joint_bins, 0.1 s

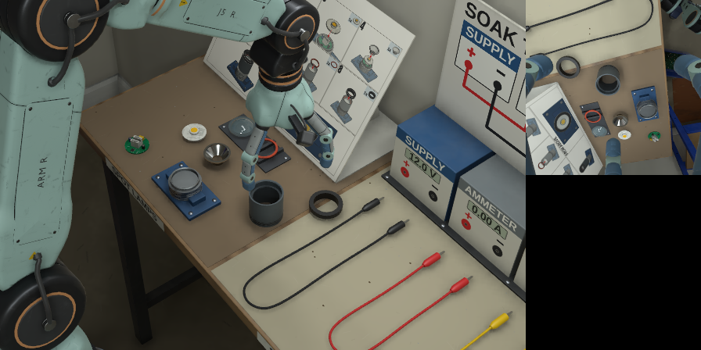R joints 42 7 111 6 56 -135, 307 -271 231, 0 0 -100, 0 100 0, 123, tips 0 -69 147, 60 35 147, -60 35 147. Torso joints 269. Base. Camera -595 -373 1169, 67 9 -73, 14 -99 0

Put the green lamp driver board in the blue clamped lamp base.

116 130 130 127 122 141 192 128 129 128 126 127 128 130 127 128 128 128 128 128
